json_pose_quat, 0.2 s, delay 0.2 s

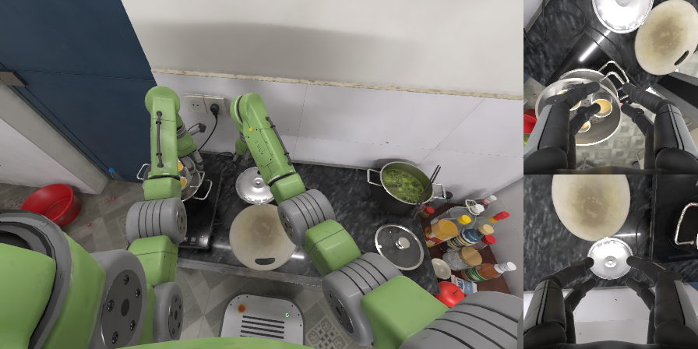R 555 101 1045, 1 0 -100, 4 100 0, 46, tips 18 -31 147, 18 31 147, -18 31 147, -18 -31 147. L 523 305 1061, -5 -6 -100, -69 -72 7, 31, tips 18 24 147, 18 -24 147, -18 -23 146, -18 24 147. Base. Camera 105 7 1672, 55 7 -83, 12 -99 0
{"right": {"position": [0.555, 0.101, 1.045], "rotation": [0.003, 0.022, 1.000, 0.002], "gripper": 0.046, "thumb": [0.018, -0.031, 0.147], "index": [0.018, 0.031, 0.147], "middle": [-0.018, 0.031, 0.147], "ring": [-0.018, -0.031, 0.147]}, "left": {"position": [0.523, 0.305, 1.061], "rotation": [0.036, 0.927, -0.374, -0.011], "gripper": 0.031, "thumb": [0.018, 0.024, 0.147], "index": [0.018, -0.024, 0.147], "middle": [-0.018, -0.023, 0.146], "ring": [-0.018, 0.024, 0.147]}, "base": [0.000, 0.000, 0.000]}

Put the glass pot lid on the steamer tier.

{"right": {"rotation": [0.003, 0.022, 1.000, 0.001], "gripper": 0.045}, "left": {"position": [0.523, 0.306, 1.061], "thumb": [0.018, 0.023, 0.147], "middle": [-0.018, -0.024, 0.147], "ring": [-0.018, 0.025, 0.146]}, "base": [0.000, -0.080, -0.001]}
